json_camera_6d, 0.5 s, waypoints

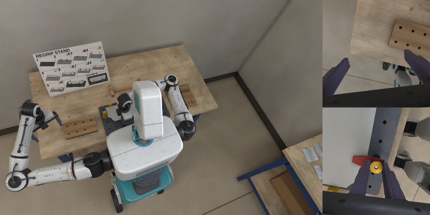R -238 83 1365, -16 47 87, 42 83 -37, 27. L -612 131 1161, -15 47 87, 70 -57 43, 128. Base. Camera 1328, 15 -48 -87
{"right": {"position": [-0.238, 0.083, 1.365], "rotation": [0.893, -0.307, 0.330, 0.422, 0.827, -0.373], "gripper": 0.027}, "left": {"position": [-0.612, 0.131, 1.161], "rotation": [-0.694, -0.676, 0.248, 0.704, -0.566, 0.428], "gripper": 0.128}, "base": [0.000, 0.000, 0.000]}

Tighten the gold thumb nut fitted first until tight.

{"right": {"position": [-0.237, 0.083, 1.365], "rotation": [0.928, 0.371, -0.038, -0.341, 0.802, -0.491], "gripper": 0.022}, "left": {"position": [-0.612, 0.131, 1.161], "rotation": [-0.694, -0.676, 0.248, 0.704, -0.566, 0.428], "gripper": 0.128}, "base": [0.000, 0.000, 0.000]}
